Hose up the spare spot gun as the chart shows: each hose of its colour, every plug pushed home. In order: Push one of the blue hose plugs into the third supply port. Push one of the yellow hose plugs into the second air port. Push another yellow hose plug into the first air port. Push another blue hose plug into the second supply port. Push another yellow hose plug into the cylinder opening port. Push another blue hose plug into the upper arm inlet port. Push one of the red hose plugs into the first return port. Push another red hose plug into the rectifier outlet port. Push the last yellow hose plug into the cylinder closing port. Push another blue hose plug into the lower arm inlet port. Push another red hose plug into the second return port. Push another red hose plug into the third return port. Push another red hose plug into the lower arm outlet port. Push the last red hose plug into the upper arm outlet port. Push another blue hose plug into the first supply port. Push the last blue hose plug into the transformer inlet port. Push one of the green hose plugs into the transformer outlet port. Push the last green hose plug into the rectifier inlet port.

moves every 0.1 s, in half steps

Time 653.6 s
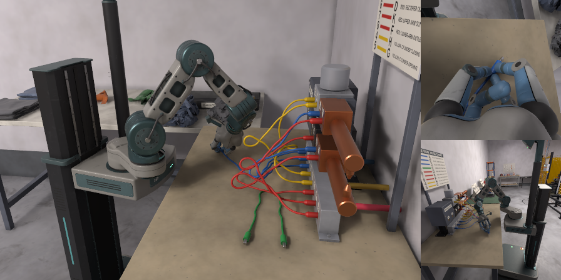C522 R508642579473576559591500542003t500489658i524500657m500511657r523500598e488542515

R498490501
R498480501
R501466502497504499500
R504454505497510499500
R510448511495524498500
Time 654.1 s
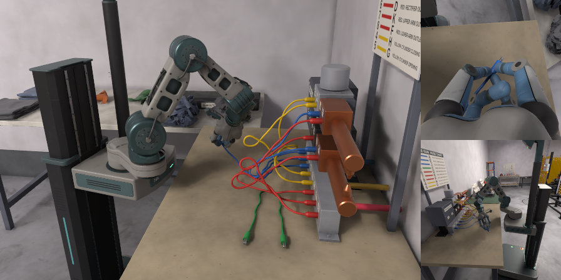C522 R508634580477578559593500536003t500489658i524500657m500511657r523500598e483539514

R517448518492538497500
R523452527488552497500
R530456532486562498500
R531458534484568499500
R531458534483570501500
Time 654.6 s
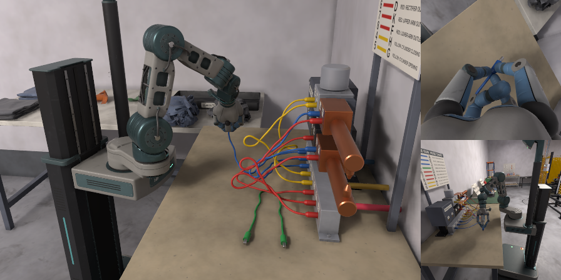C522 R516622587508585552599500484003t500489658i524500657m500511657r523500598e466531514

R534456535484570503500
R538458533485568505500
R546458523489570505500
R552460513491570504500
R561460498495570503500
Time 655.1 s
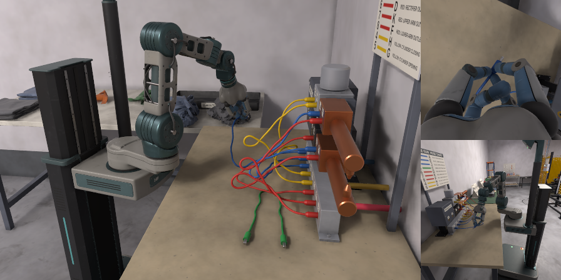C522 R529611592530590530570500429003t500489658i524500657m500511657r523500598e464529520

R567462488498570501500
R570466480502570495500
R569472477503568488500
R564482472504564476500t500502499i501500500m500491495
R562490467505558467500t500503499m500485492
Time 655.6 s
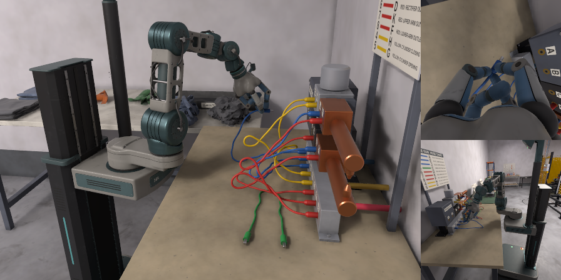C522 R547604586552585509516500401004t500489658i525500657m500511657r523500598e468530528

R559496466502552462500t500504498m500484490
R558502469498546461500t500506497
R559506475496536469500t500508496i499500500m500484490e526522556
R558508482497524479500t500510495i498500500e528524546
R556510483498512490500
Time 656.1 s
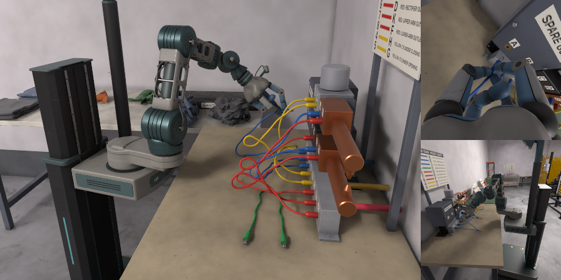C522 R563604579571569488483501401003t500489658i525500658m500511657r523500598e474533540

R550512488
R536510492
R522504494
R512500497499500498500
hold
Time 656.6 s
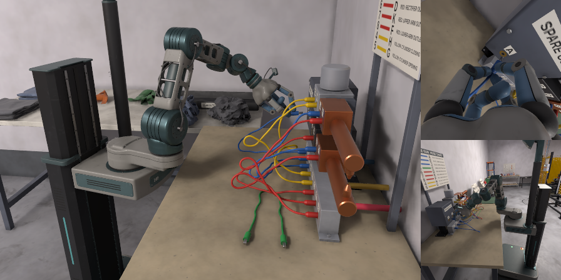C522 R570605577572568487483500402003t500489658i524500658m500511657r523500598e478535542

hold
hold
hold
hold
hold
R500500500501500502500
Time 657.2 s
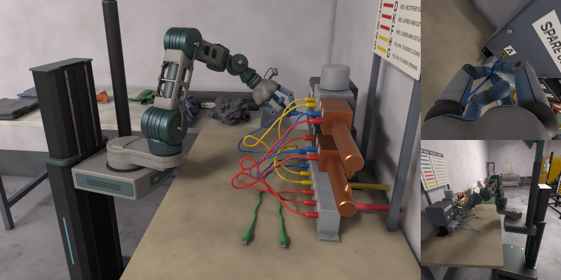C522 R570605577572568487483500402003t500489658i524500658m500511657r523500598e478535543

R506498499502500510500
R515494500504500518500
R520492500504498522500
R517492499503498521500
R509494500501500513500
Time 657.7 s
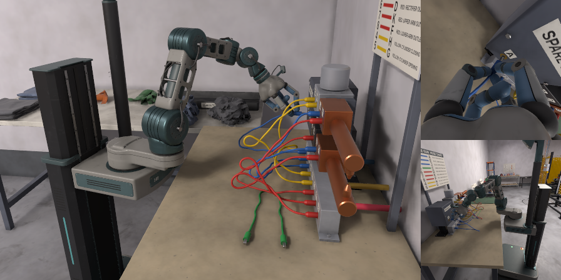C522 R573605577563577489483500401003t500489658i524500658m500511657r523500598e482535542

hold
R500498500
R499498498502500499500
hold
hold
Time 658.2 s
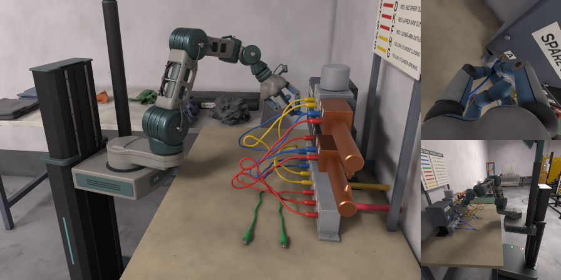C522 R574604577560579490483500401003t500489658i524500658m500511657r523500598e482535542

R505504496
R508510494
R507512492
R506512493
R506508495
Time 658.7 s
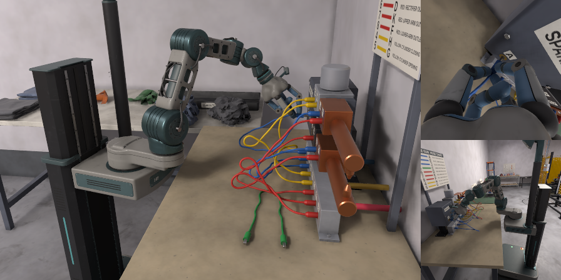C522 R575606576560579490483500401003t500489658i524500658m500511657r523500598e483536542

R505506496
R505502497t500502499i500500499m500491496
R506500499t500504498m500485492
R506500499t500506498m500484490
Rt500508496i499500500m500484490
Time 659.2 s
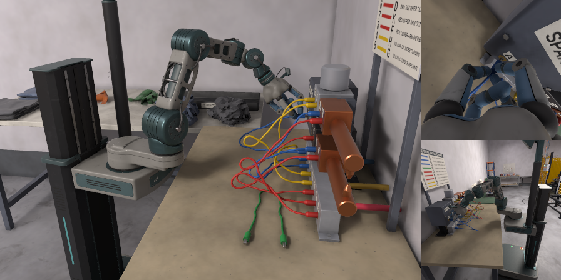C522 R576607575560579490483500401004t500488658i525500657m500510657r523500598e484536542

Rt500510495i499500501
R504500498t500512494i498500502
hold
hold
Rt500503499i500500499m500488494
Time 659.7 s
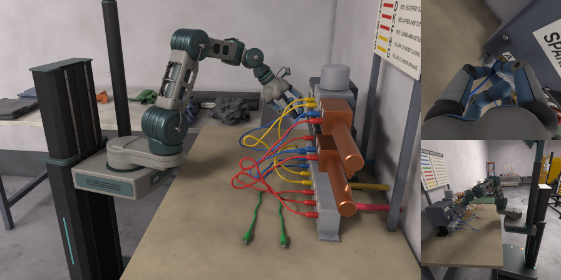C522 R576606575560579490483500401003t500489658i524500659m500511657r523500598e484536542

Rt500505497i500500497m500484490
R508502498t500507496i502500498
R514500498t500509495i501500497
R521500497t500511494i500500499m500484490
R527500496500500500500t500513494i499500501
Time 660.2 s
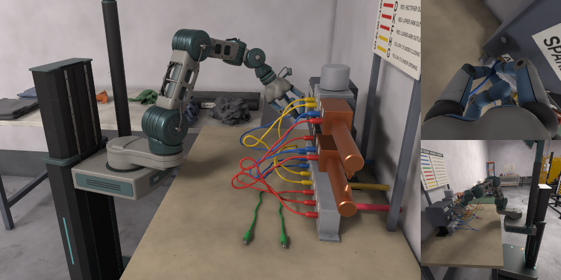C522 R578607575560580490483500401003t500488658i525500655m500510657r523500598e485537543

R527498496
R532498492t500503499i498500502m500489494
R535500490t500504499i497500502m500485492
R533502489t500506498i498500502
Rt500509497
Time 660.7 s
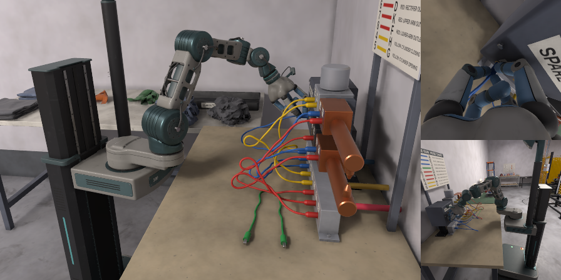C522 R580606575559580490484500401005t500488659i524500658m500511657r523500598e487538544

Rt500511495m500484491
Rt500513493i499500499m500484490
hold
hold
R521504493
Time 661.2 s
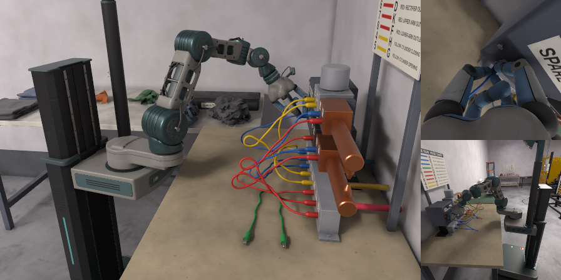C522 R580606575559580490484500401004t500489658i524500658m500512656r523500598e487538543

R515502495
R506502495t500503498i500500499m500489496
R498502496t500504497m500490497
R493502499t500506496
R491502500t500509495i500500499m500488495
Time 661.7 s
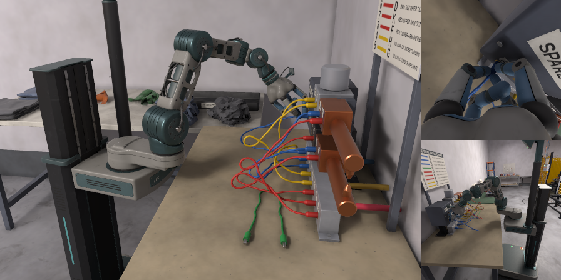C522 R579607575560579490483500401004t500487658i524500657m500511657r523500598e486537543

Rt500513494m500486493
R494500501t500515493m500484490
hold
hold
hold
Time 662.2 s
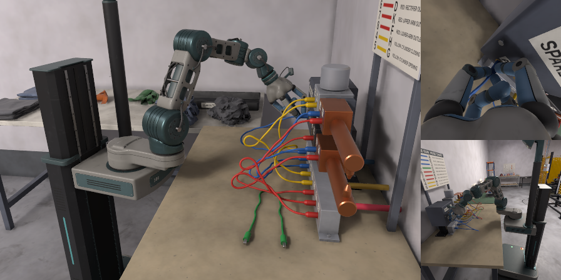C522 R579607575560579490483500401003t500489658i524500656m500511657r523500598e485537543

Rt500489498i504500501m500508500
hold
hold
Rt500489500m500508500
Rt500496501m500506500
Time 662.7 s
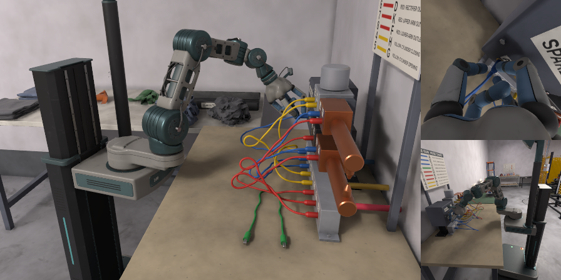C522 R578607575560579490483500401025t500476656i528500657m500519657r523500598e485537543

Rt500499501m500504500
Rt500503501
hold
R501500497
hold
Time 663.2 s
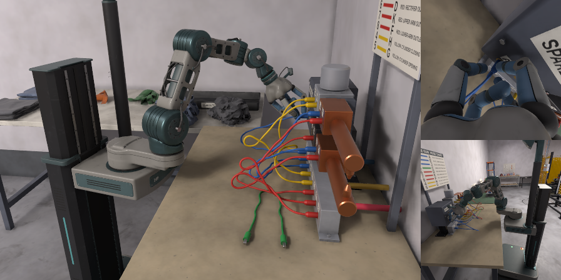C522 R578607575560579490483500401026t500478657i528500657m500522657r523500598e485537543

hold
R501500502
hold
R496496502
R489488501
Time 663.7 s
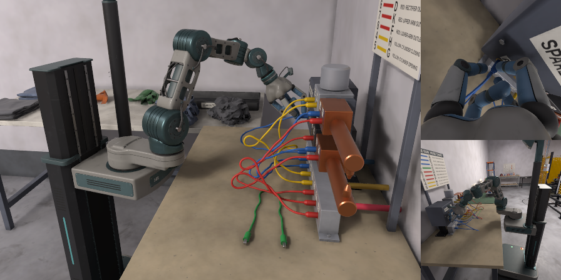C522 R578606575560579490483500401026t500478657i528500657m500522657r523500598e485537543

R476474505
R458460509
R437454512499500498500
R421450515498502496500
R408454512
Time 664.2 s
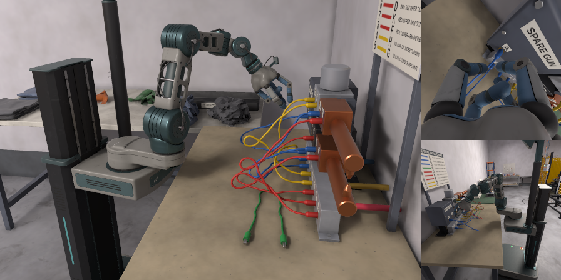C522 R563595578562578490483500401026t500478657i528500657m500522657r523500598e476532539

R403464505498506501500
R404478487501510506500
R406492469501516513500
R407504453502520519500
R408512446504524522500
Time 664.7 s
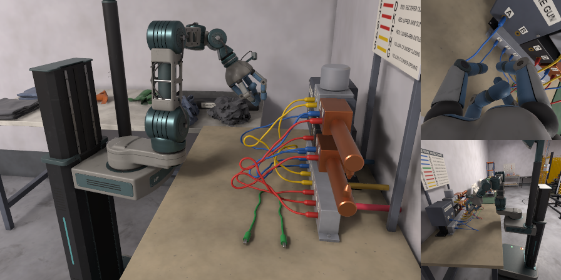C522 R538592571553583485472501404026t500478657i528500657m500522657r523500598e467529530

R409516441507526525500
R410518438507526525500
R414518434508526523500
R421518429508526523500
R432518419507528521500e464500428
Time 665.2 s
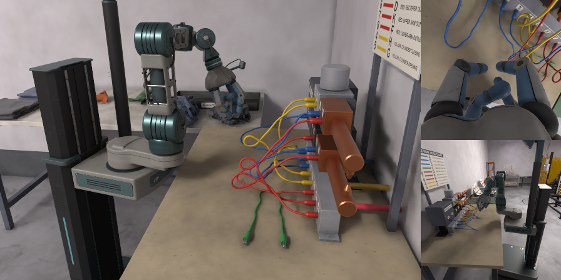C522 R517596556535592483453501412026t500478657i528500657m500522657r523500598e460529513

R447518410508530518500
R458518400509532514500
R466520394508534512500
R470520393508534512500
R472520392510534511500
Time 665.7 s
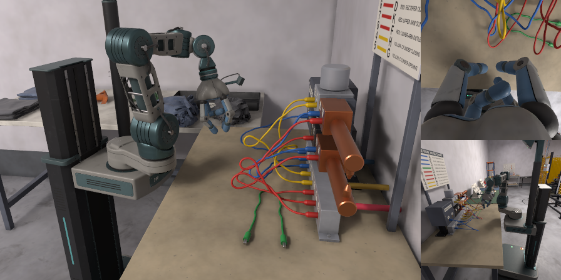C522 R504602527517597483427500431026t500478657i528500657m500522657r523500598e446530495

R472520392509532509500
R470518393511532508500
R470518393510532507500
R473520394510534507500
R479522393509534505500
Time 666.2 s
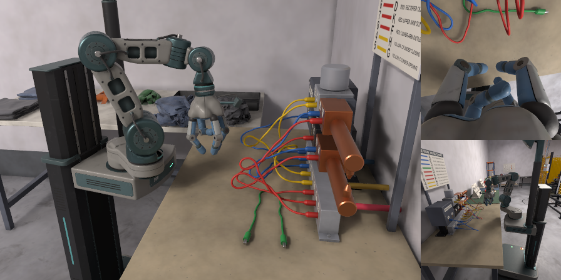C522 R496607498505599489410500457026t500478657i528500657m500522657r523500598e424533495

R488522393508534503500e494484538
R501524394507536501500e525480521
R515526394505538502500
R526528395504538500500
R533530396502538499500
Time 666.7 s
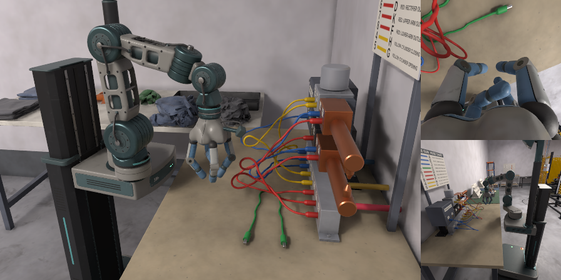C522 R498613473500600494401499486026t500478657i528500657m500522657r523500598e433528500

R534530398501538497500
R536530402501538497500
R542532414500538500500
R555536437500536500500
R567542469499532498500
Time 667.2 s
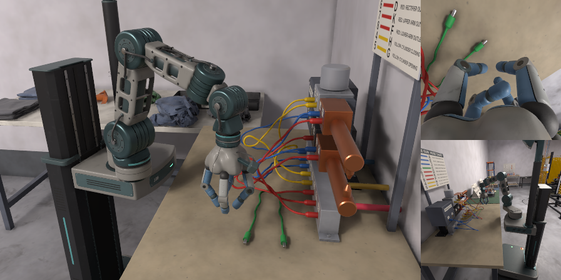C522 R510623448498600498403499524026t500478657i528500657m500522657r523500598e453531489

R575546496497530499500
R569548510497524499500
R554548512497516499500
R533540509496508497500
R514528507
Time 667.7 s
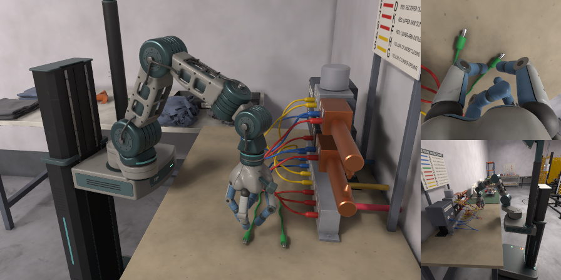C522 R523635449498600497408500539026t500478657i528500657m500522657r523500598e469536485

R504516505
R501506502500500500500
R500502500
hold
hold
Rt500504500i510500500m500496500
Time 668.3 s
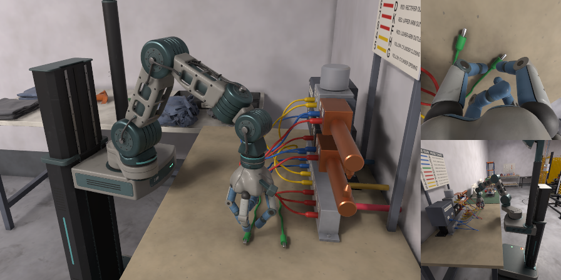C522 R523637449498600497408500539026t500478657i528500657m500522657r523500598e470536484

hold
Rt500504500i510500500
Ri511500500
hold
hold
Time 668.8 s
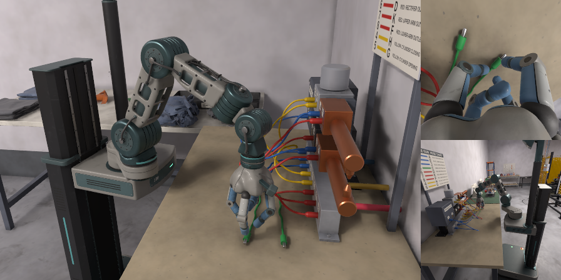C522 R523637449498600497408500539017t500482657i543500658m500518657r523500598e470536484

hold
hold
hold
R500504500500498500500
R500510500500496500500
R498518501500494500500
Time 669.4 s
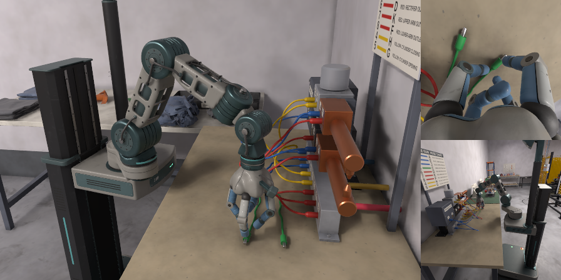C522 R523638449498600497407500537017t500482657i545500658m500518657r523500598e471536484

R498522501499492498500
R498520501
R500516500
R500512500e500506491
R500508500
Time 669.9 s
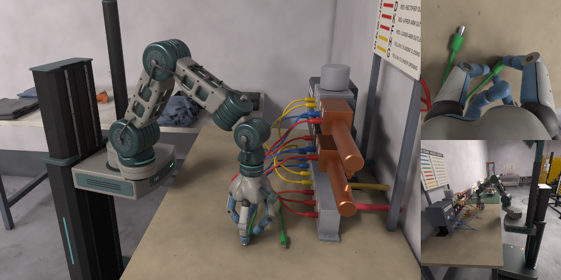C522 R523642449499600496406500534017t500482657i546500658m500518657r523500598e471537483

hold
R501504502i499500500
Ri498500500
hold
Ri497500500
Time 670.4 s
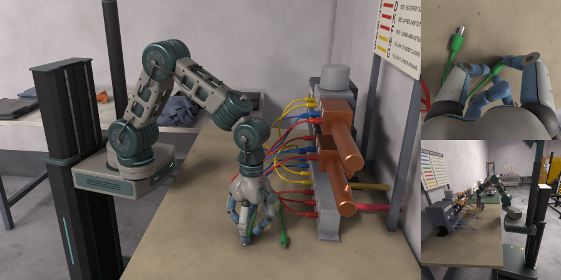C522 R523642449499600496406501534017t500482657i546500657m500518657r523500598e471538483

Ri496500500
hold
Rt500506500m500493500
Rt500508500i496500500m500490498
Rm500490498
Ri496500501m500490496
Rt500505499m500487494
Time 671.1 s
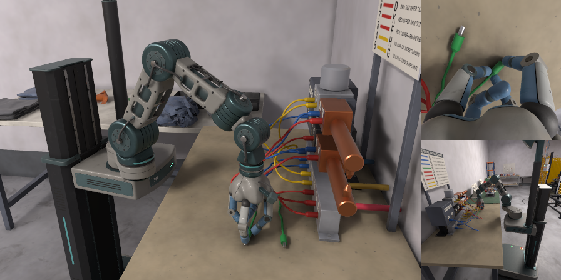C522 R523642449499600496406501534005t500488658i545500658m500511657r523500598e471538483

Rt500508498i496500500m500486493
R500504500503498501500t500510497m500485492
Rt500512495i497500498m500484490
Rt500512493
R498506501t500513491i497500497m500483490
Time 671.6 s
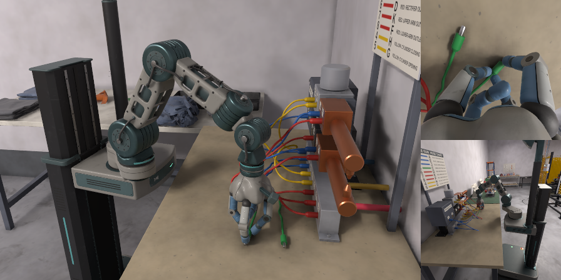C522 R523642449499600496406500534003t500490659i545500657m500512657r523500598e472538483

hold
hold
hold
R497500495
R494498487500500500500
